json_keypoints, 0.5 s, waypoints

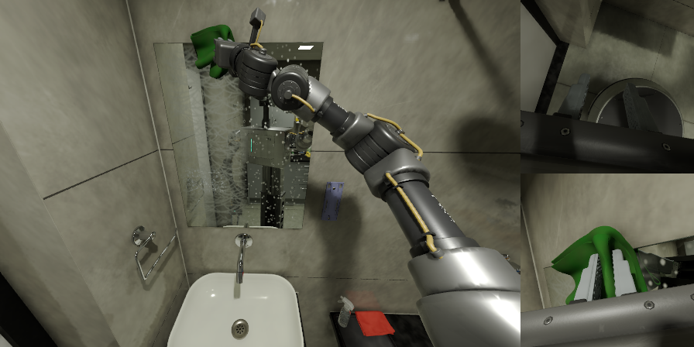R 707 -180 1828, 88 9 46, 9 -100 0, 16. L 247 197 718, 50 -18 -85, -34 -94 0, 44. Base. Head -24 22. Camera 133 -33 1673, 85 -38 -37, -41 -91 0
{"right": {"points": [600.8, -190.8, 1772.4, 704.9, -162.7, 1828.0, 708.2, -198.2, 1828.2]}, "left": {"points": [187.8, 219.2, 819.8, 236.6, 167.2, 718.1, 258.3, 227.5, 717.9]}, "base": [0.0, 0.0, 0.000], "head": [-0.418, 0.383]}

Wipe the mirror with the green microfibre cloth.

{"right": {"points": [581.6, -242.6, 1720.1, 690.1, -219.8, 1768.2, 692.3, -248.7, 1768.3]}, "left": {"points": [188.8, 217.0, 820.4, 237.4, 165.4, 718.4, 259.2, 225.7, 718.4]}}
